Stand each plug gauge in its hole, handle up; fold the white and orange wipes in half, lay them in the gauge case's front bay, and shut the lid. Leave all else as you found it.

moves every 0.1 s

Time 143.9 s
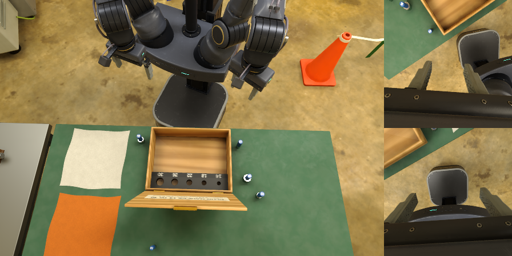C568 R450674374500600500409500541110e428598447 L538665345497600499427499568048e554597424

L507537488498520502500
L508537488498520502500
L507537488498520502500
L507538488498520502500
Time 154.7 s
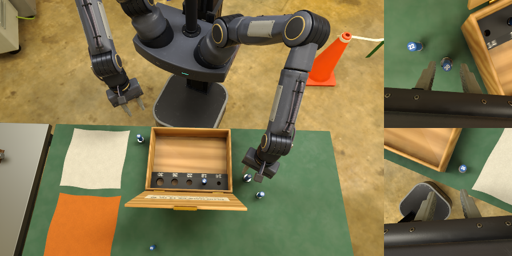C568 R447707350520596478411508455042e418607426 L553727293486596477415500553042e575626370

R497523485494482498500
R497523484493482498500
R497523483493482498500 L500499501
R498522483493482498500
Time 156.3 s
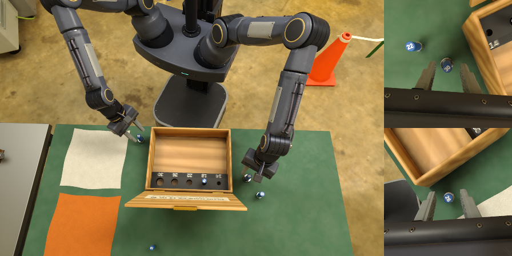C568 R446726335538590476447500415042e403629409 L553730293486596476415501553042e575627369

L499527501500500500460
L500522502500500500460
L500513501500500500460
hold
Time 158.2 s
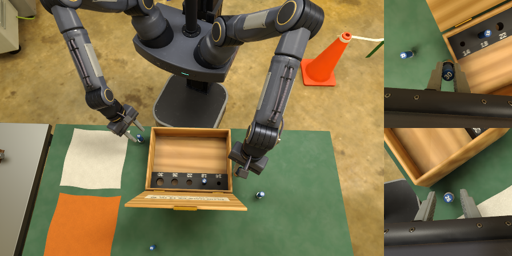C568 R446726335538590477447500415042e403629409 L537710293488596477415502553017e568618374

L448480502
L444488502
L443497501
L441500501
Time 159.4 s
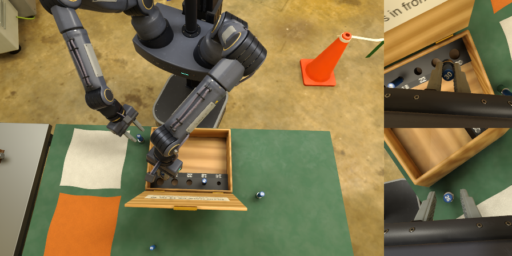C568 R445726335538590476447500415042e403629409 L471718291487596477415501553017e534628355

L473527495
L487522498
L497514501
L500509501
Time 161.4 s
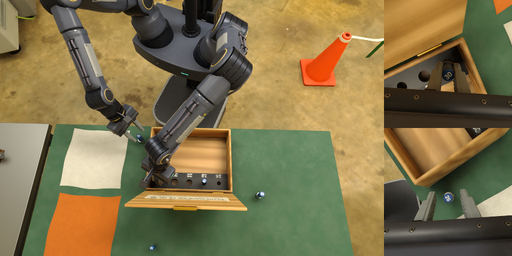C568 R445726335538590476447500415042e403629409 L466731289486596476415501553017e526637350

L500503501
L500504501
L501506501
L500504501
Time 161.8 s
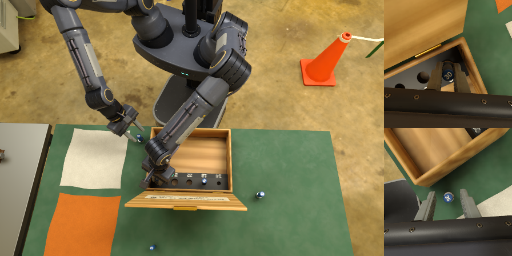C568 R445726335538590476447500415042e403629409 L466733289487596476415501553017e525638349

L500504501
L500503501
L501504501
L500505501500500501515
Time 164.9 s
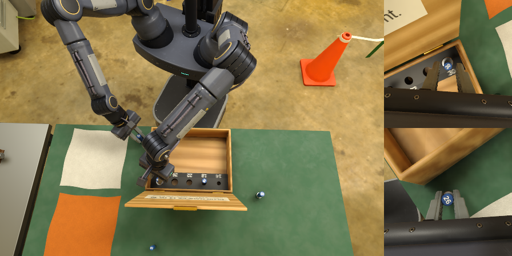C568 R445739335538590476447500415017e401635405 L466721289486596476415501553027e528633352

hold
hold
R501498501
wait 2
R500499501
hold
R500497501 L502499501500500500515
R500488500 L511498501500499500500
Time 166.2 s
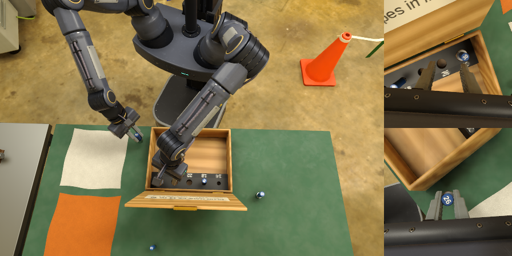C568 R446726332534590473439499420017e406627408 L480720289487596476413500550042e537628355

R508461472500518501500 L554497499500496500500
R511468470500519501500 L556497498500496500500
R514475471499519500500 L554497498500496500500
R518481471499519500500 L555496498500495500500
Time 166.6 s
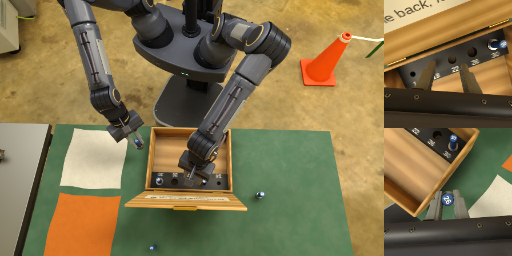C568 R450712319526590465421499439017e418622407 L502719288488596475411500545042e550624360

R521486472499519500500 L555496497500495500500e529499510
R524492472499519500500 L556498496500496500500
R526497472499519500500 L555500494501496500500
R528502473499519500500 L554502492500496500500
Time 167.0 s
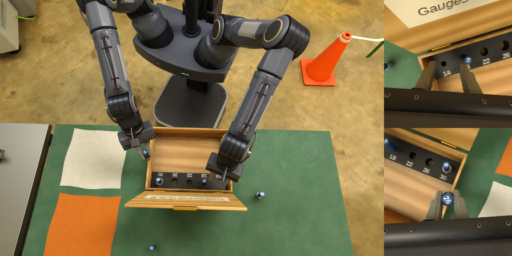C568 R460709307515590459407499462017e434624401 L525718286489596475408500539042e561624364

R530506472499519500500 L556505489500495500500
R531511472500519499500 L555509487500496500500
R533516471500519499500 L554512486500496500500
R530523474499517499500 L549514487499496499500
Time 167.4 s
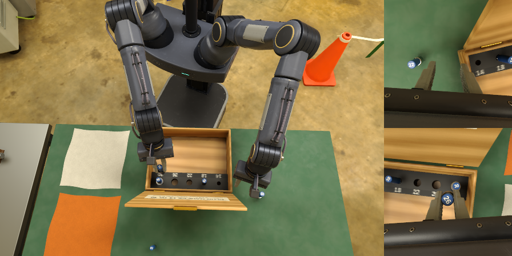C568 R473713295504590457401499488017e452635392 L547722281490596475406499534042e569628364

R527529479499515500500 L545513488499496499500
R517528488499510500500 L534511491500497499500
R508522496 L523507494500498499500
R501513500499501499500 L511503498
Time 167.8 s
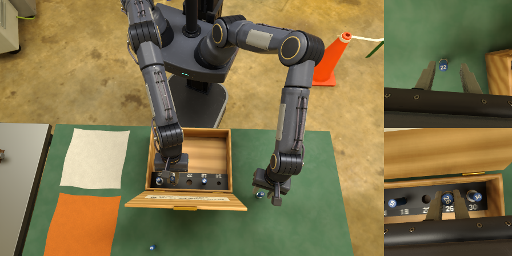C568 R481725289498590456400499503017e463649387 L563727276492596474405500530042e574634362

R499508502 L503499500
R499505502
R499503502 L500499501
R499501502
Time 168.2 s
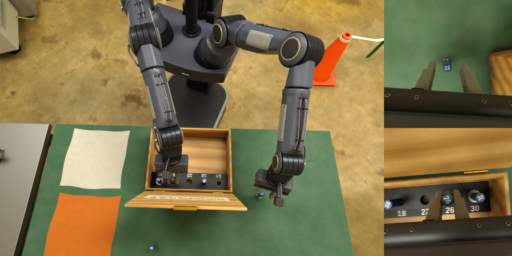C568 R481728289499590456400500503017e463650387 L564727276492596474404501530042e574635362

R499500502
hold
R499499502
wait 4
R499498502 L499498501
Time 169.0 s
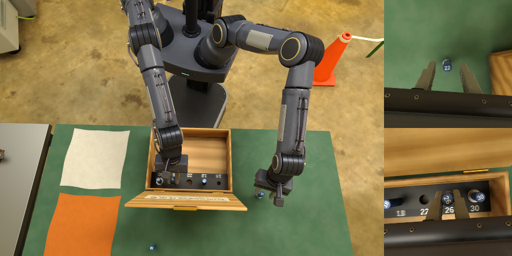C568 R481728289499590456400500503017e463650387 L564727276493596474404501530042e574635362

hold
R499498502
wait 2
R500499503 L499499502
R500500505
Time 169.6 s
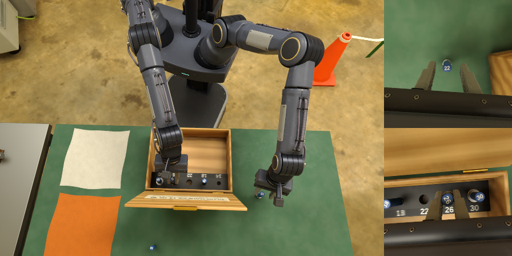C568 R481728289499590456400500503017e462650387 L563727276492596474404501530042e574635362

R500501507
R500502507
R500503504
R500502500
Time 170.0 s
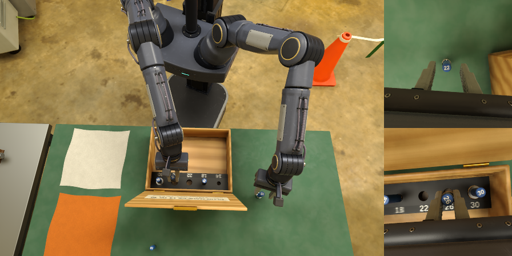C568 R481729291499590456400500503017e463648388 L563727276493596474404501530042e574634362

R499502498
R499502498
R499504500
R499504502
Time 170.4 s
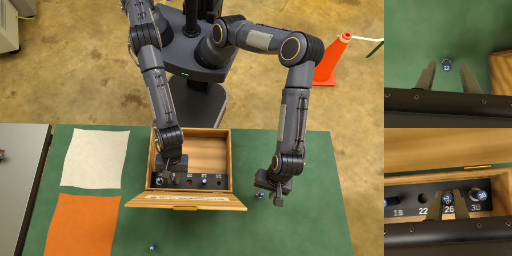C568 R481731290499590456400500503017e463650387 L563727276493596474404501530042e574634362

R499505503
R499504503
R499505503
R499505503
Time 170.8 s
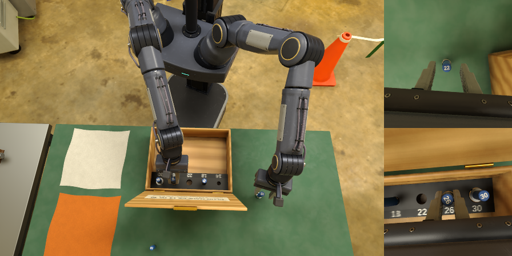C568 R481733290499589455400500503017e463651386 L563727276492596474404501530042e574634362

R499505503
R499505502501500500514
R499505502501500500510
R499504502
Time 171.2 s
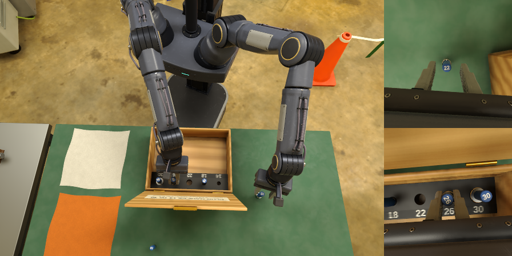C568 R481736290499590456400500503017e463653386 L563727276492596474404501530042e574634362

hold
hold
hold
hold
hold
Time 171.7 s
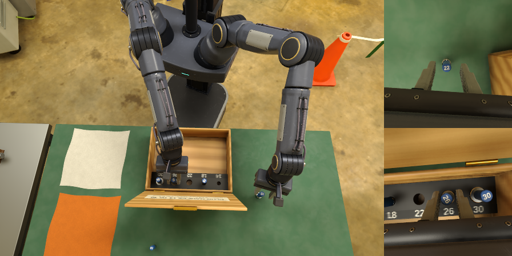C568 R481736290499590456400500503027e463653386 L563727276492596474404501530042e574634362

R500491502 L499506501
R500481502 L499515500
R499469502 L499524501
R499463502 L498527501499500500460
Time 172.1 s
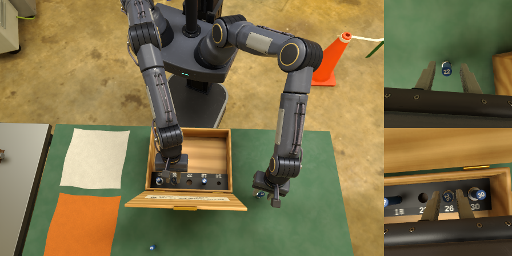C568 R481728290499590456400500503027e463649387 L563735276492596474404501530042e574637360

R499468502 L498521502499500500460
R500479501 L499512502500500500460e504510496
R500489501
L501500501500499500460
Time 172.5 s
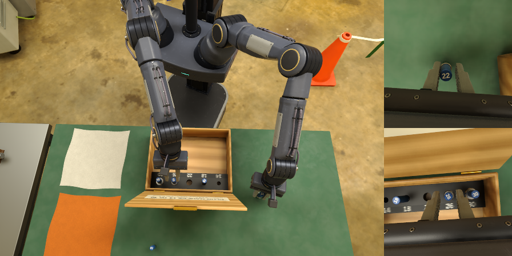C568 R481720290499590456400500503027e462645388 L563739276492596474404501530019e575641359

hold
L499499501
hold
hold
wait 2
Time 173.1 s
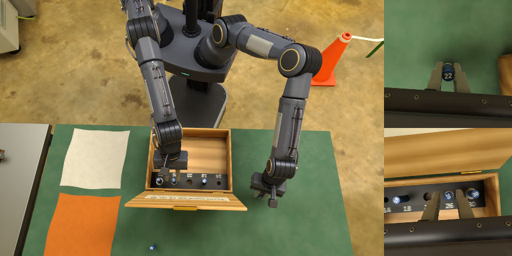C568 R481720290499590456400500503027e462645388 L563740276493596474404501529017e575641358

R493497510500500500518 L498487502
R487495521501500500500 L494474502
R478491533502500500500 L485461505499499500500
R473490540503500500500 L474457509500497500500
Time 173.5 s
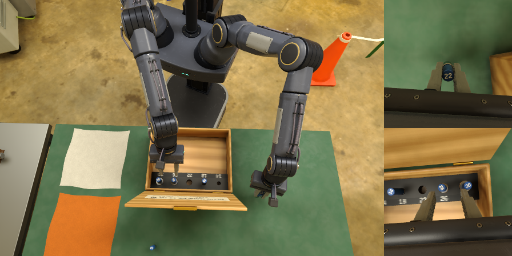C568 R477719297499590457400500503045e459636393 L560731276493596473404501529017e573636361

R467489545504500500500 L465455511500496500500
R467489546504500500500 L461459511500495500500
R467489547504500500500 L457464511500495500500
R468489546504500500500 L455470513501494500500
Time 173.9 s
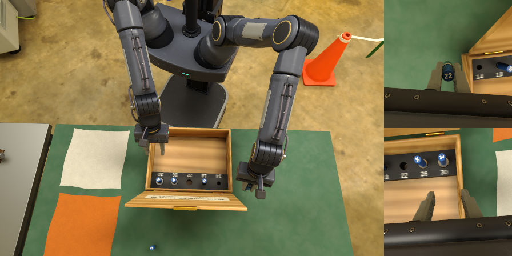C568 R464714315499592462400500503045e450620403 L545715281495596473402501522017e565624366

R468490547504501500500 L450478514500494500500
R468491546504501500500 L448488514500494500500
R469491547504500500500 L445499513500495500500e477497494
R468491547505500500500 L445505512500495500500
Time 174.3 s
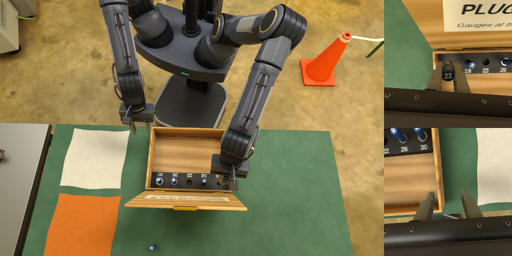C568 R451711334499594466400500504045e441609416 L524710286497596473401501514017e556619367

R468490548505500500500 L443510512500495501500
R467489547504500500500 L446512510500495501500
R466489548504500500500 L451521507500495500500
R467490549504500500500 L461528503499496500500
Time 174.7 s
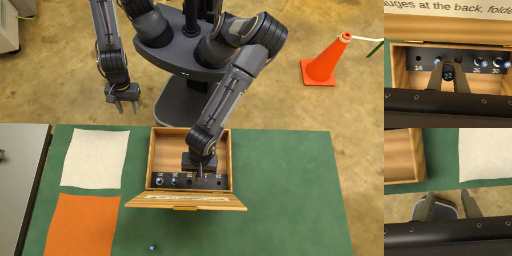C568 R437707353499596471400500503045e431602431 L502716289499596473400500507017e543621362

R469491547504500500500 L477529501499497500500
R470491548504500500500 L489524501
R470490547504500501500 L497515501
R470489547504500501500 L499509501
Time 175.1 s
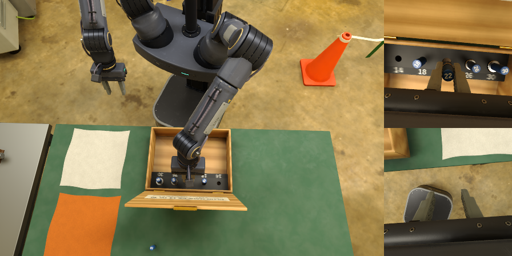C568 R425703372499597476400500503045e423598448 L496726289499596472400501504017e537626357

R470489544504500500500 L500504500
R471491541504501500500 L500502500
R478493532503500500500 L500501501
R486494522503500500500 L500501501
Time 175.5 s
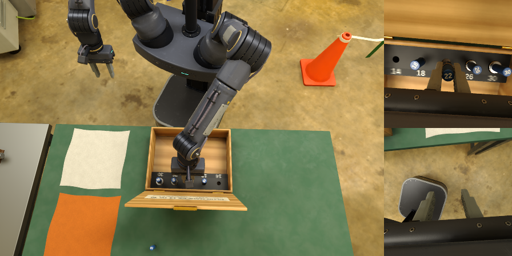C568 R414699388499598481400500503045e418598465 L496728289499596472400500504017e536627356

R492496511
R497498504
hold
hold
hold
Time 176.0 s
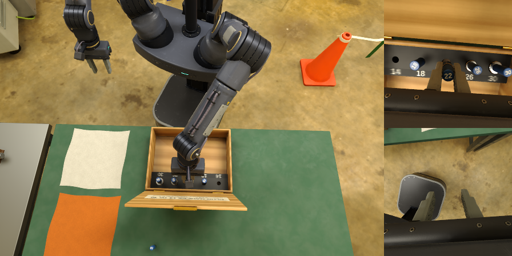C568 R412699391499598483400500504045e418598467 L496728289499596472400500504017e536627356

hold
R501500500 L501499501
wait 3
L501499501
L501501501
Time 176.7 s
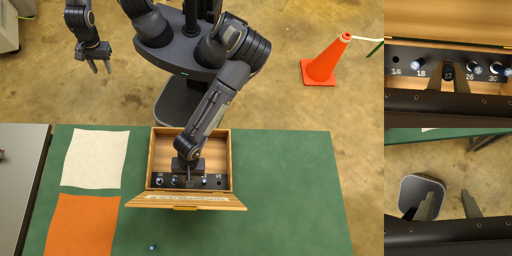C568 R412699391499598482400500504045e418598467 L496728289499596472400500504017e536627356

L502503501
L502504501
L501504500
L500503499
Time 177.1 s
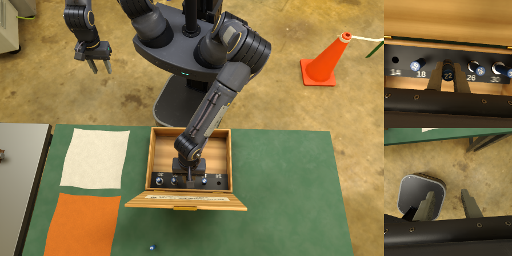C568 R412699391499598482400500504045e418598467 L496730289499596472400500504017e536627356

L500503499
L500502499
L500503500
L500504501
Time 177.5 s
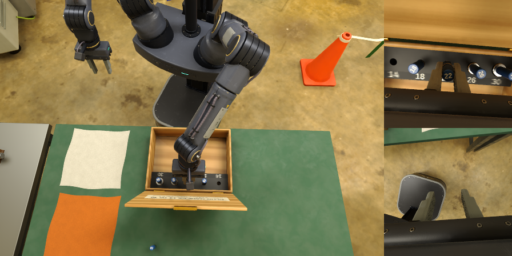C568 R412699391499598482400500504045e418598467 L496732288499596472400500504017e536629355

L501505502
L501505502
L501505501
L500505501
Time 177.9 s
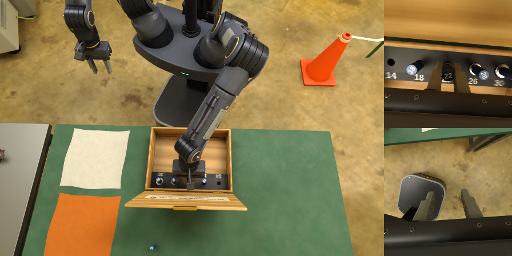C568 R412699391499598482400500504045e418598467 L496734288499596472400500504017e535629354

L500504501
L500504501500500500515e502505497
L501504501500500500510
L501504501
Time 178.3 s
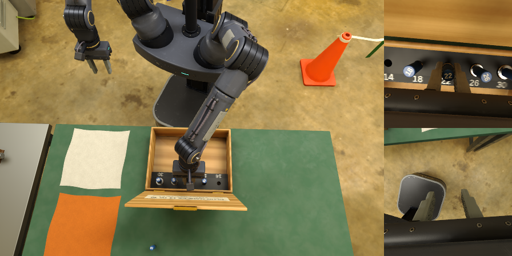C568 R412699391499598483400500504045e418599467 L497736288499596472400500504024e536631353

hold
hold
hold
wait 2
R501499501 L500498501
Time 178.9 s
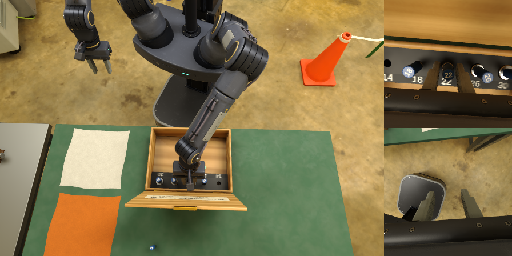C568 R412699391499598482400500504045e418599467 L496737288499596472400500504027e535631353

R501494501e501493499 L500494501e499495499
R500485501e501485499 L500485501e499487499
R500477501e501479500 L500477501e500479500
R500474501e500478501 L500473501e501477501
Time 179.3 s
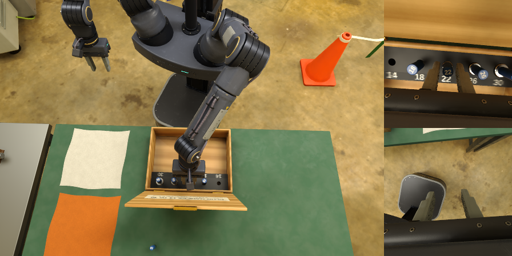C568 R412693391499598482400500504045e418594467 L496732288499596472400500504027e535626353

R501474501e500478501 L500474501e500478501
R500476501e500478500 L500476501e500478500
R500481501e501477496 L500481501e499480498
R500491501e501484494 L501490501e498488497
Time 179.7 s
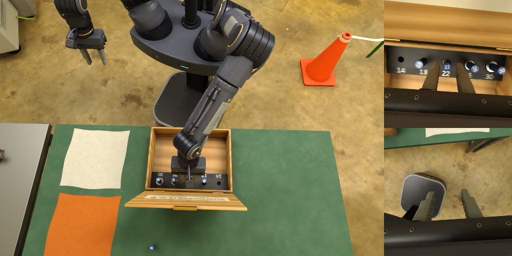C568 R412684391499598482400500504045e418585467 L496722289499596472400500504027e536617353

R501497501 L501497501e499496498
hold
hold
hold
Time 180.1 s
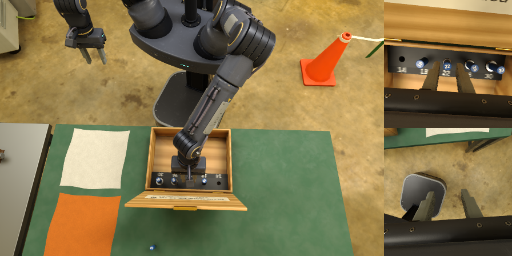C568 R412683391499598483400500504045e418583466 L496722289499596472400500504027e535616353

R500500499499498500497 L500489501
R499502496498496500507 L501478502
R497504492496492499500 L502466508
R496506489495489499500 L503461518501500500518
